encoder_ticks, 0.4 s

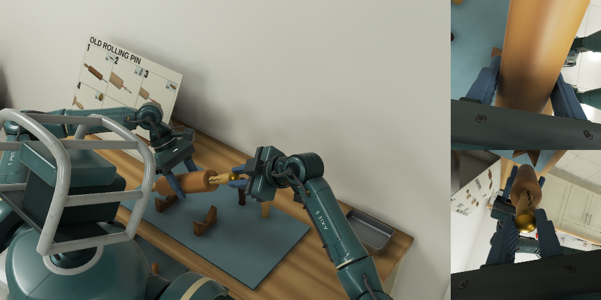R joints 78 54 -55 112 -65 65 -58, 439 -90 1126, 13 81 -57, -87 -18 -46, 23. L joints 94 40 -89 97 -62 68 -47, 463 58 1008, -9 -57 -82, -99 16 0, 54. Torso joints 367. Base. Camera -371 -533 1957, 67 39 -63, 50 -87 -1
2934,2661,1426,3317,1304,2793,1384,23,3123,2506,1031,3147,1348,2819,1514,54,367,0,0,2048

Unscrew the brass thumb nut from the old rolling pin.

2889,2641,1485,3312,1285,2830,843,0,3120,2508,1030,3147,1348,2818,1512,44,370,0,0,2048
